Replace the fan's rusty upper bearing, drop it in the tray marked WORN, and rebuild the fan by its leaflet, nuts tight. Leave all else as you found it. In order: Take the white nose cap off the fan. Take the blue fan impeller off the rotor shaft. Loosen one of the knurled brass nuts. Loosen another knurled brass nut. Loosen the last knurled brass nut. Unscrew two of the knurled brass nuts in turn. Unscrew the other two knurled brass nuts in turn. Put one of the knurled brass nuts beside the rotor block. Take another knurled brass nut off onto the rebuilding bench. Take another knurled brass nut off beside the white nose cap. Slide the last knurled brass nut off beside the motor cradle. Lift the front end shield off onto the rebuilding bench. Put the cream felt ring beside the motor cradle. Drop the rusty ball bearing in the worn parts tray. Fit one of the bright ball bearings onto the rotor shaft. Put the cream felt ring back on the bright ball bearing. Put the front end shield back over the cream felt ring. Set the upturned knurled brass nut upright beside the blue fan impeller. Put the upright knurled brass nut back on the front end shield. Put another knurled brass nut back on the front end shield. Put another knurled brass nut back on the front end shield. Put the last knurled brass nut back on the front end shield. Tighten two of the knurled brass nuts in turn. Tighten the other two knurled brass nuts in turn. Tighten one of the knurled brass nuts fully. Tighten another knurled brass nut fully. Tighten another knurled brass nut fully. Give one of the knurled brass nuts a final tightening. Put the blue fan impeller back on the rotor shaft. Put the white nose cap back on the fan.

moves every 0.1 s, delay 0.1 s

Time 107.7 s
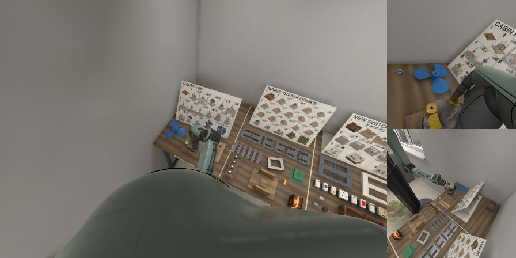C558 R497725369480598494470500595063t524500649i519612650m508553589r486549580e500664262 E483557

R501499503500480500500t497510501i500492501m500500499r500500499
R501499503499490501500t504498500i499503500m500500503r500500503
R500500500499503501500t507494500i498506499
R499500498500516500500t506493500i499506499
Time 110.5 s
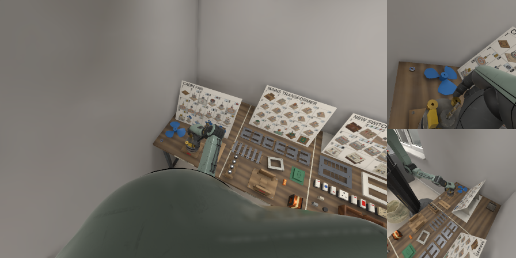C558 R498724369481598492461500592066t522498648i518613649m508553589r486549579e501663266 E483557

R499500499500526500500t499497500
R499500499501520500500t497506500i502492501m500500501r500499501
R499500499501509500500t497512500
R500500500500496499500t498513500i501488501
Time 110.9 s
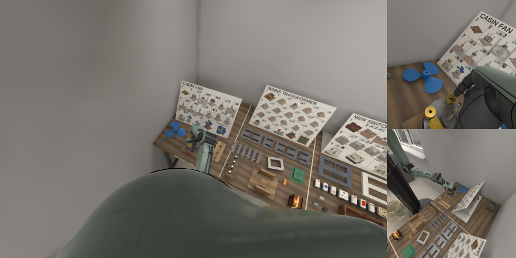C558 R497724369479598499496500600070t522495649i519616649m508553589r486549579e497665255 E483557

R501500501500484499500t499503501i500497501m500500499r500500499
R501500502500477500500t499505501i501491501m500500497r500500497
R501500501500474500500t496512501i502485501m500499496r500500496
R500500501500473500500t494516500m500500496r500500496
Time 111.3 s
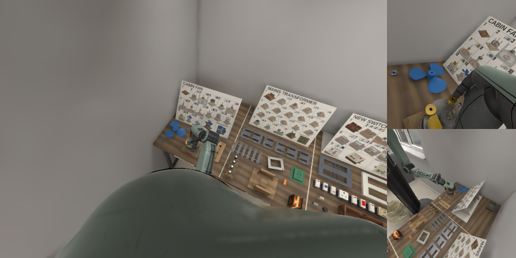C558 R498724369480598496478500598062t524501649i518611650m508553589r486548579e499664260 E483557

R501500502500473500500m500500496r500500496
R501500502500479501500t497508501i501493501m500500499r500500499
Rt503498500i498504499m500500502r500500502
R501499501499504500500i498507499
